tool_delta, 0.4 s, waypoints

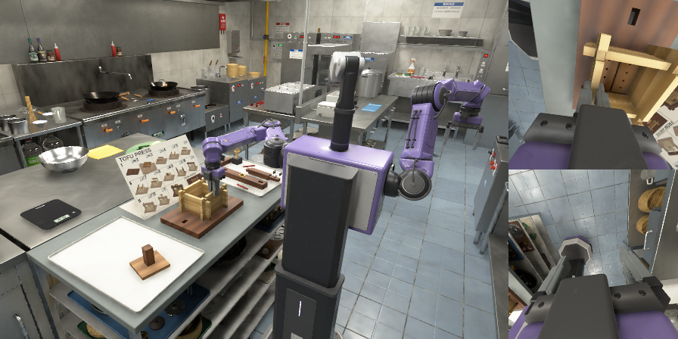R 854 427 1227, 0 100 0, 86 0 -52, 94. L -165 673 1224, 0 100 0, -85 0 52, 11. Base. Camera 805, 1 42 91, 100 -2 0

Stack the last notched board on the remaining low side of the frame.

R500499500 L500500502501499500513 B500500500
